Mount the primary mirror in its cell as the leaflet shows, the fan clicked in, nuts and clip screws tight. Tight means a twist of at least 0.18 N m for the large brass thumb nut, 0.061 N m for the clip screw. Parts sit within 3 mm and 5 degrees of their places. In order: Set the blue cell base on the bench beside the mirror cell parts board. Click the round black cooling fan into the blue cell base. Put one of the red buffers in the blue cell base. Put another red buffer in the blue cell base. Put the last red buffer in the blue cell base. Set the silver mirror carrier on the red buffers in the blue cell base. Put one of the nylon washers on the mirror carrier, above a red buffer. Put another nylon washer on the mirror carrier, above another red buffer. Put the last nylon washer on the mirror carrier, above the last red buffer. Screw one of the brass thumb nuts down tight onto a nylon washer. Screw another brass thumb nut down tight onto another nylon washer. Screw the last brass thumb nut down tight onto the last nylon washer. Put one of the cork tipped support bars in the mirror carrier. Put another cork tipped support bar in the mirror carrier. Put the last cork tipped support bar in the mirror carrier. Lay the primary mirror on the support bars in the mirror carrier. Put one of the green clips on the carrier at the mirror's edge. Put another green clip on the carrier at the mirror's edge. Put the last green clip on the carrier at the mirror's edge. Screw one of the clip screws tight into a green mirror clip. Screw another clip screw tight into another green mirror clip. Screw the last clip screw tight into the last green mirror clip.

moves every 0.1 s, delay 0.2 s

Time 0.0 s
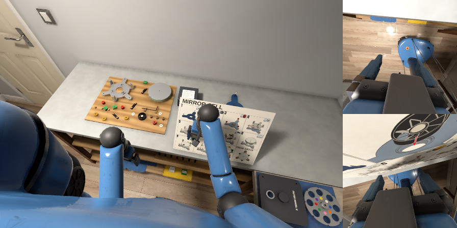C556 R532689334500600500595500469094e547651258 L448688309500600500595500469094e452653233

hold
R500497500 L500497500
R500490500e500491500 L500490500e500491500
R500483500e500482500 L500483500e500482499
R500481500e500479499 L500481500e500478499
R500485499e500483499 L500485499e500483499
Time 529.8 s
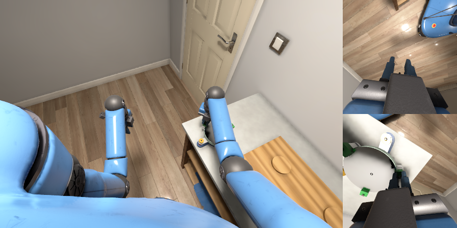C556 R545696363500600500410500545007e550638283 L442695353503600503479504402030e449656274

R500500500500504500500
R500500500500524500500
R500500500500545500500
R500500500500554500500
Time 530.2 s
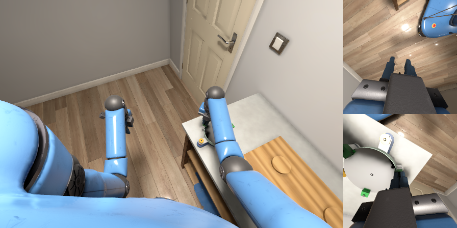C556 R545696363500600500414500551006e550638284 L442695353503600503479504402030e449656274

R500500500500555500500
R500500500500555500500
R500500500500555500500
R500500500500556500500
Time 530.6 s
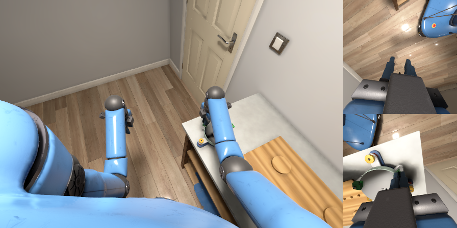C556 R545696363500600500489500599006e550638283 L442695353503600503479504402030e449656274

R500500500500556500500
R500500500500555500500
R500500500500555500500
R500500500500556500500
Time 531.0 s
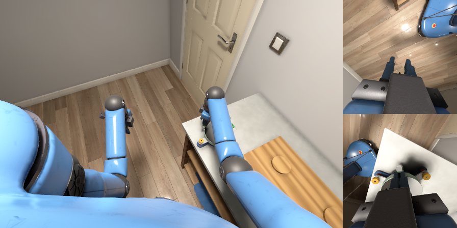C556 R545696363500600500559500581006e550638283 L442695353503600503479504402030e449656274

R500500500500556500500
R500500500500556500500
R500500500500556500500
R500500500500555500500
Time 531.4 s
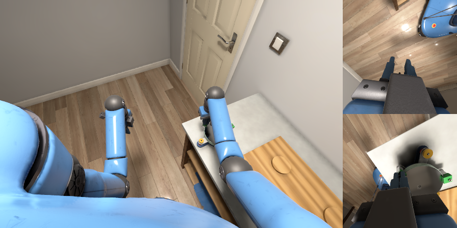C556 R545696363500600500600500497006e550638283 L442695353503600503479504402030e449656274

R500500500500555500500
R500500500500555500500
R500500500500556500500
R500500500500556500500
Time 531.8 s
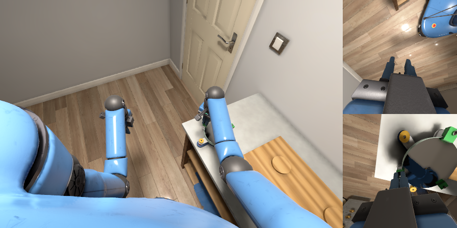C556 R545696363500600500564500424006e550638284 L442695353503600503479504402030e449656274

R500500500500555500500
R500501500500556500500
R500501500500556500500
R500501500500555500500
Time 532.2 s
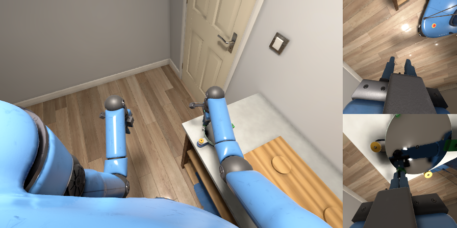C556 R545696363500600500484500401006e550637284 L442695353503600503479504402030e449656274

R500501500500555500500
R500501500500556500500
R500501500500552500514
R500501500500532500510
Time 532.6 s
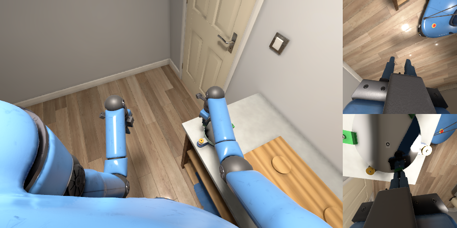C556 R545696363500600500422500438006e550637284 L442695353503600503479504402030e449656274

hold
hold
R500500500500500500500
hold
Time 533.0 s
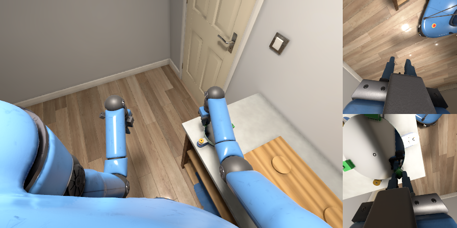C556 R545696363500600500404500473016e550637284 L442695353503600503479504402030e449656274

hold
hold
R500499499500476500500
R500498500500452500500
R500498500500445500500
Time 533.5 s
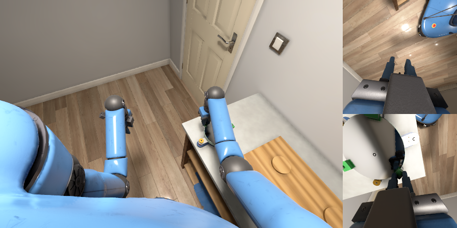C556 R545696363500600500409500459016e550638284 L442695353503600503479504402030e449656274

R500499500500445500500
R500500500500445500500
R500500500500444500500
R500499500500444500500
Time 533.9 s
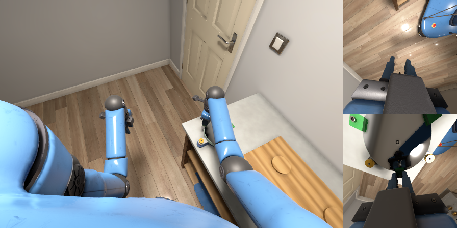C556 R545696363500600499460499408016e550637284 L442695352503600503479504402030e449656274

R500499500500445500500
R500500500500445500500
R500500500500444500500
R500500499500444500500
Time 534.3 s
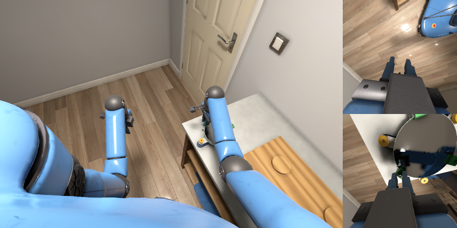C556 R545696363500600500543500410016e550637284 L442695353503600503479504402030e449656274

R500499500500444500500
R500499500500445500500
R500499500500445500500
R500500499500444500500
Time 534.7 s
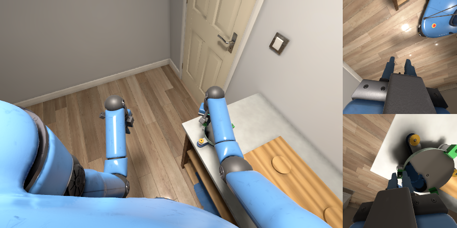C556 R545695363500600500596500473016e550638283 L442695353503600503479504402030e449656274

R500500500500444500500
R500500500500444500500
R500499500500445500500
R500499500500445500500
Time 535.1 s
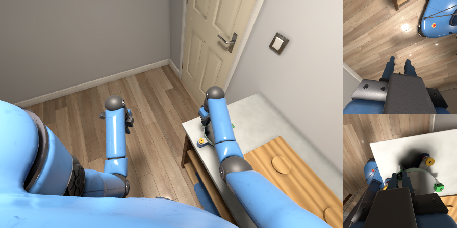C556 R545696363500600500577500563016e550638283 L442695352503600503479504402030e449656274

R500500500500444500500
R500500499500444500500
R500499499500444500500
R500500500501445500500
